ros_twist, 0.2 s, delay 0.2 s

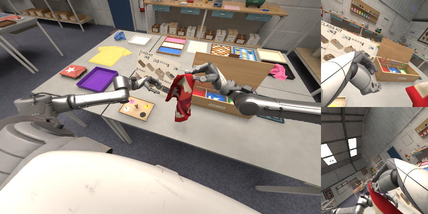R 505 42 457, -35 93 -13, 83 37 41, 0, tips 17 44 135, 22 57 136, 7 51 136, -12 52 131. L 584 205 245, 8 -85 -53, -100 -9 0, 36, tips 14 -25 134, 25 -77 135, 7 -77 135, -11 -77 132. Base. Head 20 54. Camera 124 26 741, 54 20 -82, 34 -94 0

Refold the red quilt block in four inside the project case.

right_twist: {linear: {x: 0.026, y: -0.030, z: -0.075}, angular: {x: -0.82, y: 0.08, z: 0.13}}
right_gripper: {position: 0.000}
right_thumb: {thumb_x: 0.000, thumb_y: 0.000, thumb_z: 0.000}
right_index: {index_x: 0.000, index_y: 0.000, index_z: 0.000}
right_middle: {middle_x: 0.000, middle_y: 0.000, middle_z: 0.000}
right_ring: {ring_x: 0.000, ring_y: 0.000, ring_z: 0.000}
left_twist: {linear: {x: 0.002, y: 0.001, z: -0.001}, angular: {x: 0.00, y: 0.00, z: 0.00}}
left_gripper: {position: 0.036}
left_thumb: {thumb_x: 0.000, thumb_y: 0.000, thumb_z: 0.000}
left_index: {index_x: 0.000, index_y: 0.000, index_z: 0.000}
left_middle: {middle_x: 0.000, middle_y: 0.000, middle_z: 0.000}
left_ring: {ring_x: 0.000, ring_y: 0.000, ring_z: 0.000}
cmd_vel: {linear: {x: 0.000, y: 0.000}, angular: {z: 0.00}}
head: {pan: 0.00, tilt: 0.00}
